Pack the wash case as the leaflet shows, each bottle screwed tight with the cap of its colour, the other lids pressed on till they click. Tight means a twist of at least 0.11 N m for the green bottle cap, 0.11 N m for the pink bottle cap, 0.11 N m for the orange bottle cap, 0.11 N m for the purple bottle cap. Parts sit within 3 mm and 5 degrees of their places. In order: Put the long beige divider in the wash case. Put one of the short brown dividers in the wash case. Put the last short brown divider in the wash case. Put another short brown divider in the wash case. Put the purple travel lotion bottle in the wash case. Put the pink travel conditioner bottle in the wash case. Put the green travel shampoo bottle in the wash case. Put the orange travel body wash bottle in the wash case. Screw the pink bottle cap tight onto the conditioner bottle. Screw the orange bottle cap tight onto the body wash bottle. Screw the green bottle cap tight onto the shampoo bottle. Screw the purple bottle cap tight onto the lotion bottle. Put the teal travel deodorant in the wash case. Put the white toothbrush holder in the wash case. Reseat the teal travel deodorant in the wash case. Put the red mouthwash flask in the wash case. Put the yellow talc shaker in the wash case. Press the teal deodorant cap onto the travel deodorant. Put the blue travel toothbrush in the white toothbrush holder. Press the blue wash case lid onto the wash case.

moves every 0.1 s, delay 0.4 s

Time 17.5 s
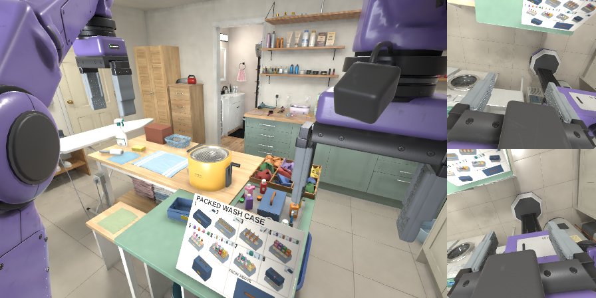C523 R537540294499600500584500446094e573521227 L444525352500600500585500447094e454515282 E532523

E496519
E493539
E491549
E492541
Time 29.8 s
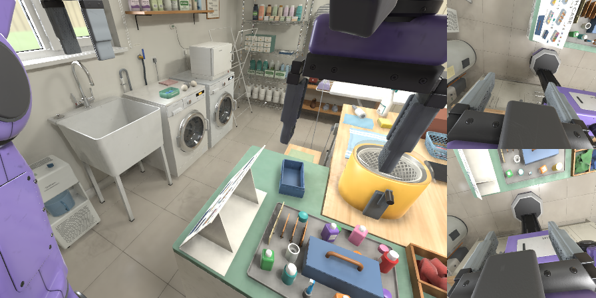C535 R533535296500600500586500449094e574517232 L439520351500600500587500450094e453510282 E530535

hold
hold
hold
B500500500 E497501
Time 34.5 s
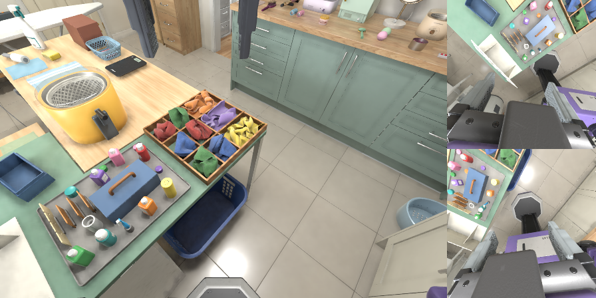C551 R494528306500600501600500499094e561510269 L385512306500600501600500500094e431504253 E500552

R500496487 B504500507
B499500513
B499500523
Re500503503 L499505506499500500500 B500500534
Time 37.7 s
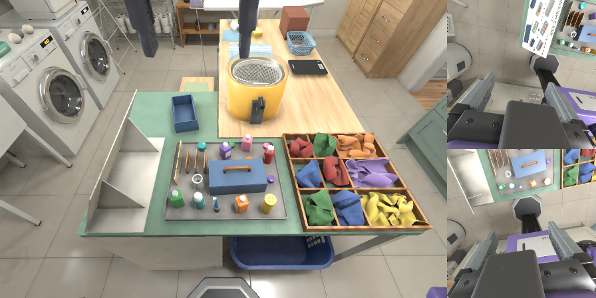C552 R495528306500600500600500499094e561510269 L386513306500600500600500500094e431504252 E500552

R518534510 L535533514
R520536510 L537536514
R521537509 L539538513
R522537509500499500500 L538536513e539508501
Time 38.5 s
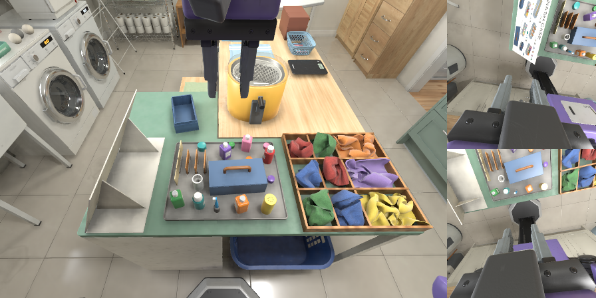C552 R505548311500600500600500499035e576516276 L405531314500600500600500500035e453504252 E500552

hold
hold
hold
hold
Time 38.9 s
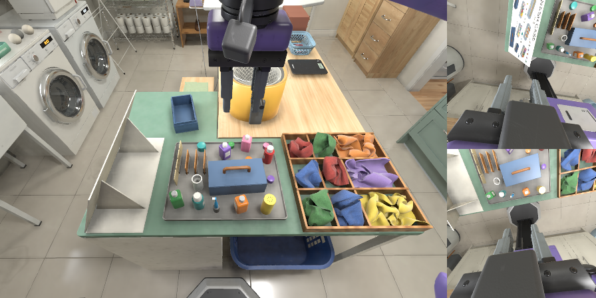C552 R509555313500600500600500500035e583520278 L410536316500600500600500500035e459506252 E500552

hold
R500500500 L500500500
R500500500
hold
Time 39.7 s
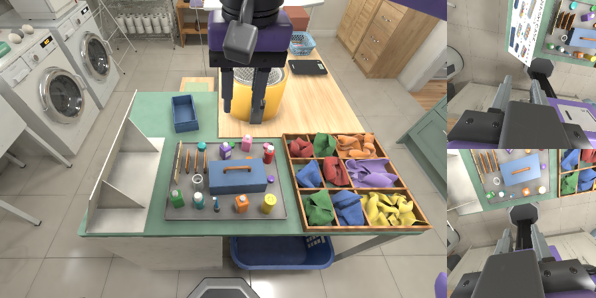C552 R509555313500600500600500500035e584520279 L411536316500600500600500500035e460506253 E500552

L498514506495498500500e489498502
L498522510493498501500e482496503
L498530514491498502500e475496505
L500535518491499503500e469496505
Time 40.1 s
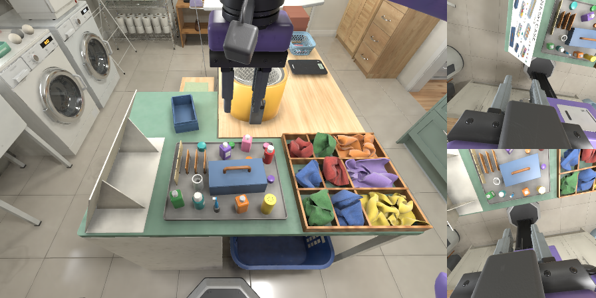C552 R509555313500600500600500500035e583520279 L411537316500600500600500500035e460506253 E500552

L503538522492501504500e464497506
L508537527495503505500e460498506
L514535531499504506500e456500506
L523539533501504506500e455503508
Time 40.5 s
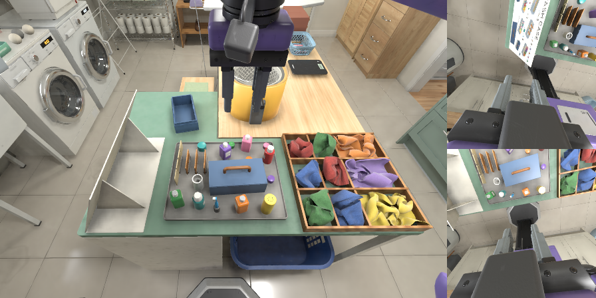C552 R509555314500600500600500500035e583519279 L410545320499600491600501503035e454505254 E500552

L537553530501502505500e458507514
L550566525500500503500e461512521
L560570518502499501500e464515523
L565563512504499498500e466517522
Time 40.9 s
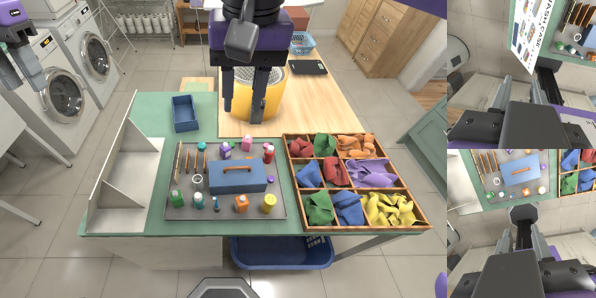C552 R509555314500600500600500500035e584519279 L413557329493599485600507499035e441504256 E500552

L565550507507499496500e468518519
R500500499 L562536503509499494500e471517516
L555525501509500493500e474516513
L546516500508500493500e479514510
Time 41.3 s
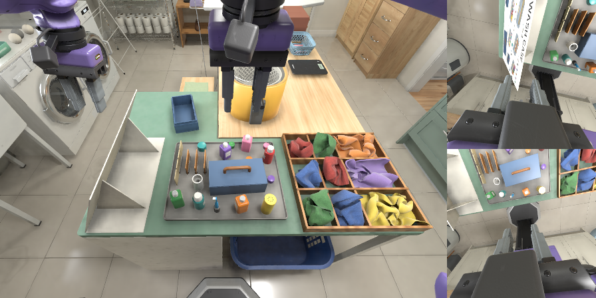C552 R509555313500600500600500500035e584520278 L430579337489598485599511499035e428508263 E500552

L535510499507499493500e483511507
L523505499505499495500e489507503
L512502499
L505501499
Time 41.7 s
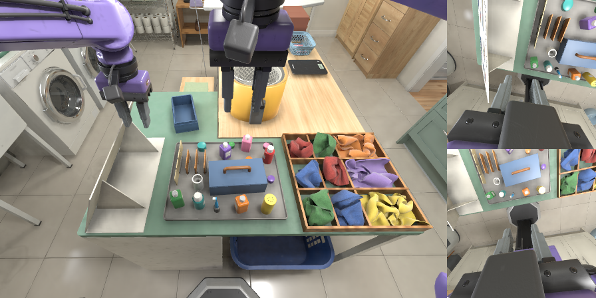C552 R509555314500600500600500500035e583520279 L450591339494600495600506500035e418513269 E500552

hold
hold
hold
hold
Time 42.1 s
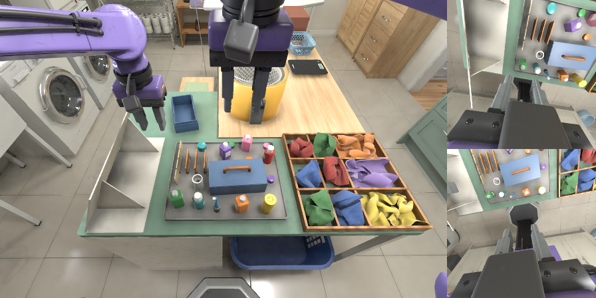C552 R509555314500600500600500500035e584520279 L458593339499600500600501501035e414516271 E500552

hold
L499500499
L498500499
hold
L499500500
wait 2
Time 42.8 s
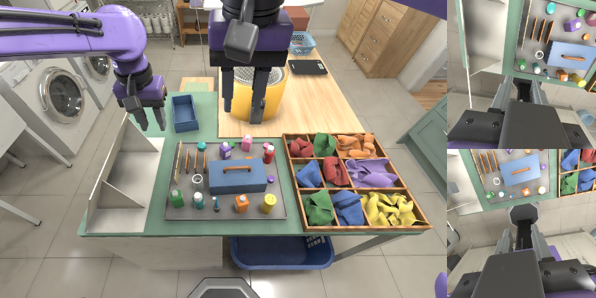C552 R509555314500600500600500500035e583520279 L458593339500600500600500501035e414516271 E500552

hold
R500501503501501500500
R501504508504501499500
R501508515508502498500
R501511523513503497500
R501513532517504497500
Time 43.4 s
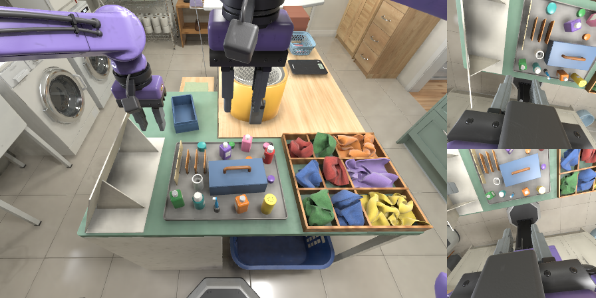C552 R509555314500600500600500500035e583520279 L457593338500600500600500501035e414516271 E500552

R501514539521504497500e497498499
R501514545525503497500e497498499
R500513550528502497500e497497499
R497510553531500498500e497499500
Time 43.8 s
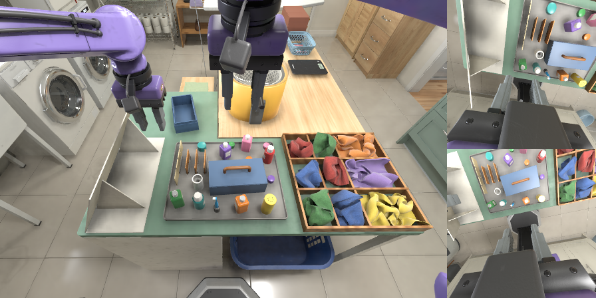C552 R510558319502599510600498497035e583520279 L457593338500600500600500501035e414516271 E500552

R493508555534497499500e496499500
R487505553535493501500e496499500
R479503548535488502500e496499500
R470503539534483504500e496499500
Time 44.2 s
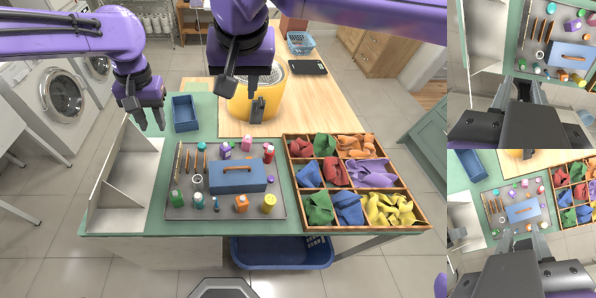C552 R510563335507592538600496492035e582519279 L457593339500600500600500501035e414516271 E500552

R462506528531477505500e497499501
R454511513526470505500e497499500
R448521496520464504500e497499500
R446533478513460503500e496499500
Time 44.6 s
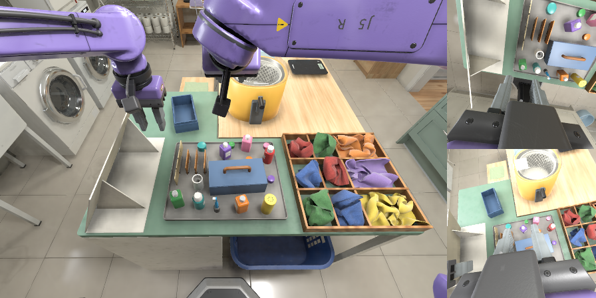C552 R505565353502570571600498499035e580519279 L457593338500600500600500501035e414516271 E500552

R448546460505457502500e497500501
R455551448496457502500e498500501
R463542449487462506500e500501501
R473526459480471509500e502502502
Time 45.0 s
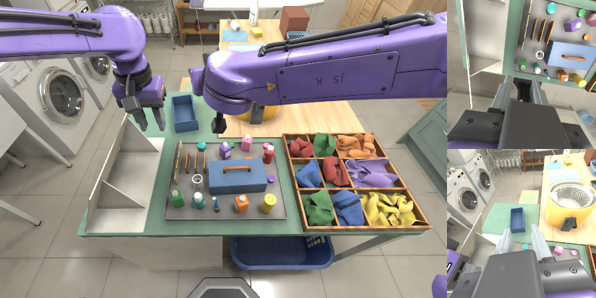C552 R489570357471546584594498533035e579518279 L457593338500600500600500501035e414516271 E500552

R483514470475479509500e504503502
R493512477472484506500e504503502
R503515480470488500500e504503502
R513519482470492495500e503503502
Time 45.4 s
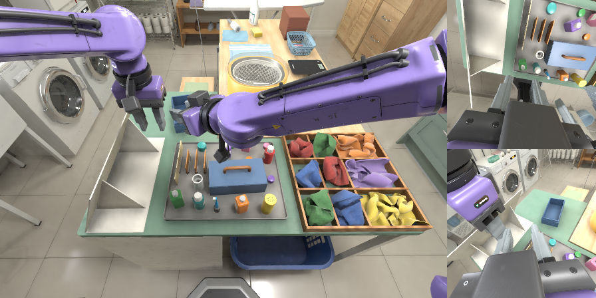C552 R474585342434546560569505572035e577518280 L457593339500600500600500501035e414516271 E500552

R524524485471496488500e503502502
R534527488472500483500e503502502
R541527493475503479500e503502502
R547527498478507476500e502503502
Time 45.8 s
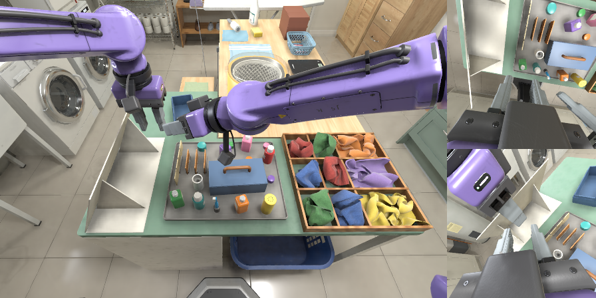C552 R471589334423556530554534577035e578519280 L457593338500600500600500501035e414516271 E500552

R551525502481510475500e502502502
R554522505484512474500e501502502
R556518508487514474500e501501502
R556515510490514474500e500502501
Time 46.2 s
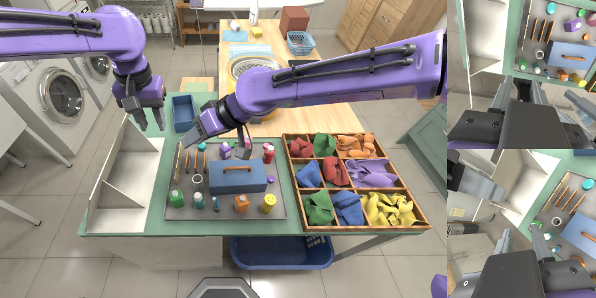C552 R483598330436576508562545564035e579520281 L457593339500600500600500501035e414516271 E500552

R553511511493515475500e500501501
R550508511495514477500e500501501
R544504511498514479500e500501501
R539502510499512482500e500501501
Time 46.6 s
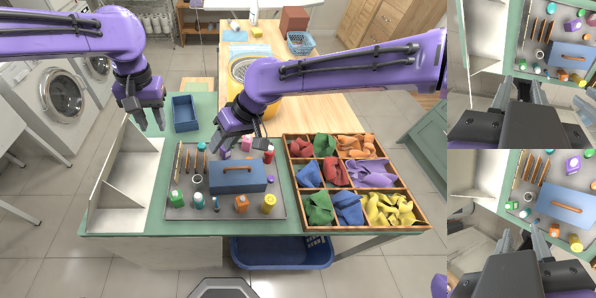C552 R501606331461592500582534546035e580521281 L457594339500600500600500501035e414516271 E500552

R532500509500510485500e499501501
R525499508500508489500e499500500
R518499505500506492500e499500500
R511499503e499500500
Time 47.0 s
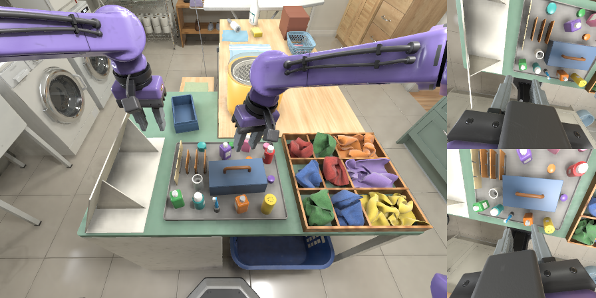C552 R518608335486599499594513530035e581521282 L457593338500600500600500501035e414516271 E500552

hold
hold
R500500500501500499500
hold
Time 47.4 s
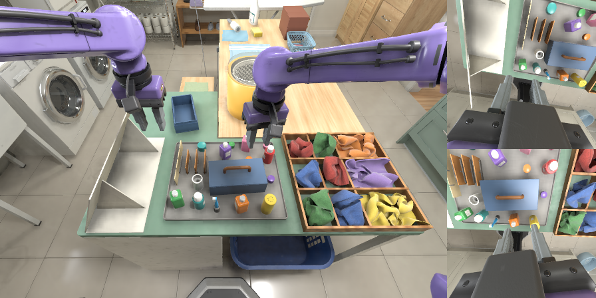C552 R526608337499600499598501521035e581522282 L457593338500600500600500501035e414516271 E500552

hold
L500506503500500500493
L501513507
L500523512
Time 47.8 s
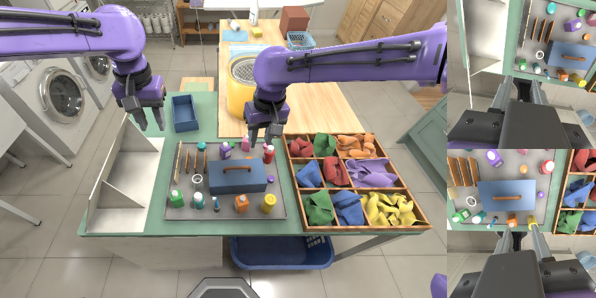C552 R527608338500600500598500521035e581521282 L457593338500600500600500501035e414516271 E500552

L500530516
L499537519
L500540520e504519525
L500543521
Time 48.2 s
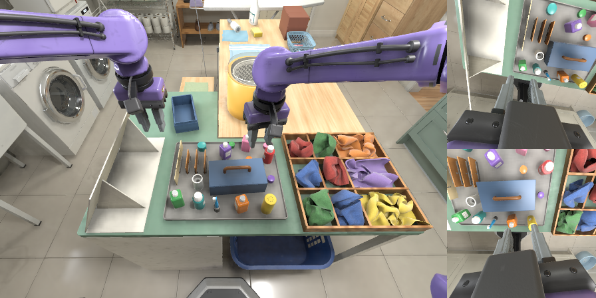C552 R527608338501600500598499521035e580521282 L457596340500600500600500501028e414517272 E500552

L500544522
L500545523
L500545523501501499500
L500544523
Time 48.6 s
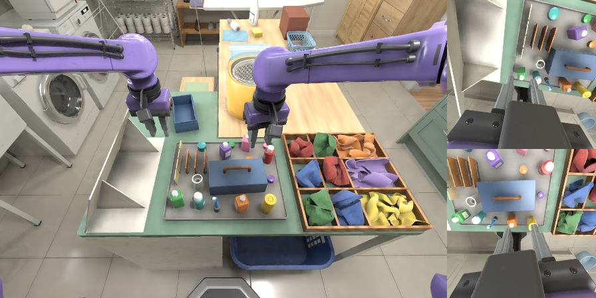C552 R527608338501600500598499521035e580521282 L457608346499600499600501501028e416521279 E500552

L500544522
L500545520e508531523
L500547516e507532521
L500546512e507530518
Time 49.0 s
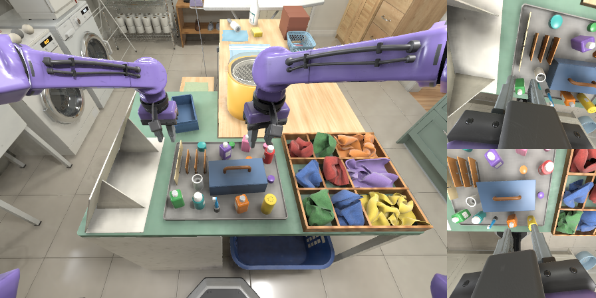C552 R527608338501600500598499521035e580521282 L457624354500600499600500501028e419530289 E500552

L500542508e507527514
L499534506e505521510
L499526503e504516507
L499515502e502509504
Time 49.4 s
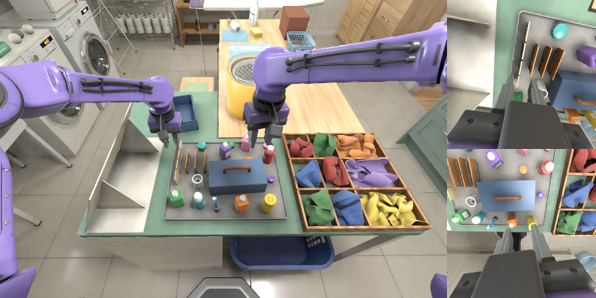C552 R527608338501600500598499521035e580521282 L457640360500600499600500501028e422540297 E500552

Le501504502
hold
hold
hold
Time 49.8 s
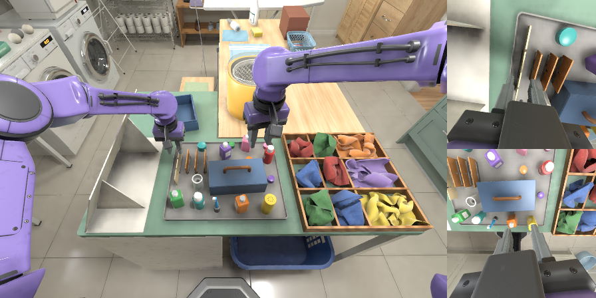C552 R527608338501600500598499521035e580521282 L457651362500600500600500500028e424548301 E500552

L501507500
L501516500
L500527499
L499534499
L500533499
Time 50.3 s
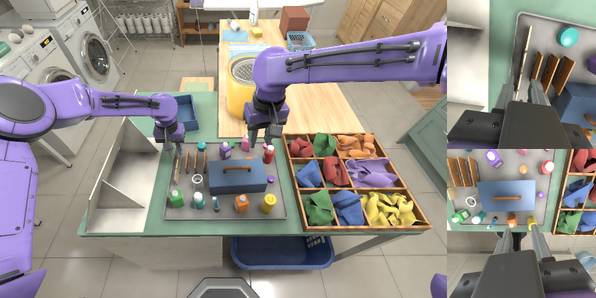C552 R527608338501600500598499521035e580521282 L457652363500600500600500501028e425549301 E500552

L500527499
L500516499
hold
L500502500
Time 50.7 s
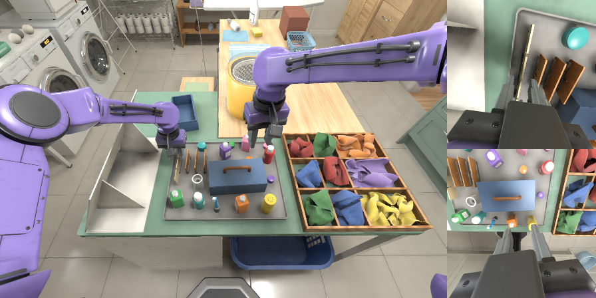C552 R527608338501600500598499521035e580521282 L457661362500600500600500501028e426554303 E500552

L500500500500500501500
hold
hold
hold
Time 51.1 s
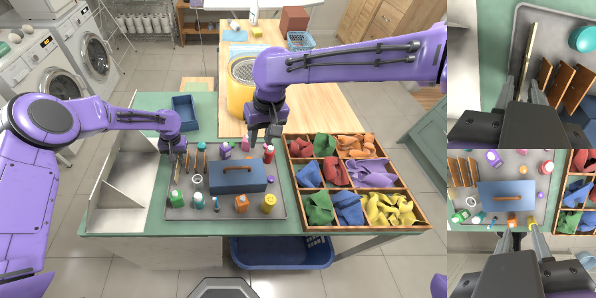C552 R527608338501600500598499521035e580521282 L457667362500600500600500501028e427558304 E500552

L500500500500500500472
hold
hold
hold
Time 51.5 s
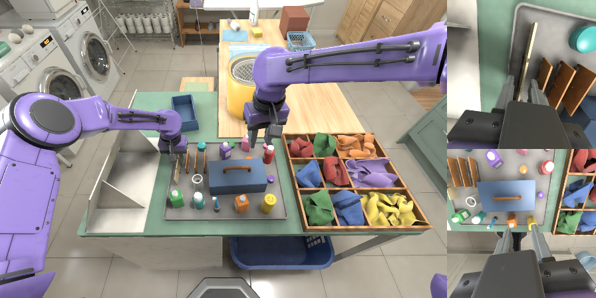C552 R527608338501600500598499521035e580521282 L457667362500600500600500501028e428558304 E500552

hold
hold
L500499499
L500497499
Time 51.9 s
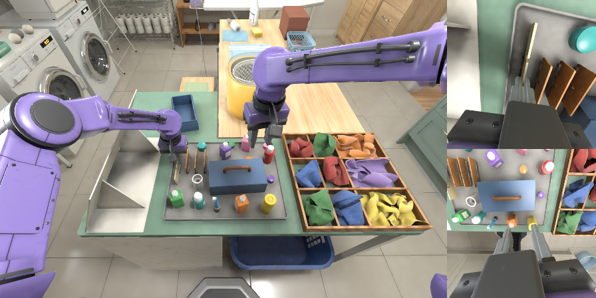C552 R527608338501600500598499521035e580521282 L457667362500600500600500501002e428558305 E500552

L500494500
L500493500
L500492500
L500493500e495497498
L500493500
L500493500
